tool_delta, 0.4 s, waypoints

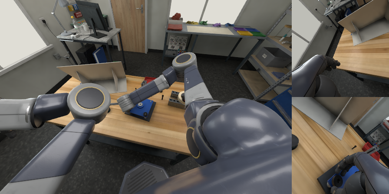R -116 572 385, 0 100 0, -9 0 100, 31, tips 16 22 124, 25 67 125, 6 69 125, -10 42 56, -22 41 51. L -454 318 163, 0 100 0, 50 0 -86, 96, tips 15 12 123, 21 -106 124, 4 -106 125, -13 -107 122, -28 -104 102. Base. Head -30 50. Camera 1438, 0 76 65, 100 0 0

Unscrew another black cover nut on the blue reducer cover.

R500499501500500591501t499501500i499504500m500501500r500498505l500500504 L500500500
